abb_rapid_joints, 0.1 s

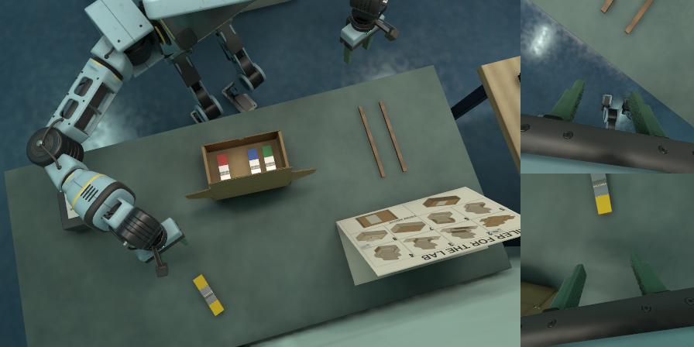R joints 115 73 -70 91 84 -89 20, 548 -502 935, 26 0 -97, -6 -100 -1, 62. L joints 129 58 -79 126 94 -98 68, 440 244 964, 17 -1 -98, 0 -100 1, 62. Torso joints 339. Base. Camera 702 -341 1986, -15 14 -98, 63 77 1
T_ROB_R: MoveAbsJ [115.0,72.9,-70.1,90.9,83.5,-89.3,20.2], vmax, fine, tool0;
T_ROB_R: g_MoveTo 62.3;
T_ROB_L: MoveAbsJ [128.7,57.9,-78.7,126.5,94.0,-97.5,68.5], vmax, fine, tool0;
T_ROB_L: g_MoveTo 61.7;
Set_torso [338.5];
Set_base [0.0,0.0,0.0];

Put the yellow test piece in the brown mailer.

T_ROB_R: MoveAbsJ [114.6,66.5,-69.5,76.9,80.7,-86.5,13.3], vmax, fine, tool0;
Set_base [0.0,0.1,0.0];
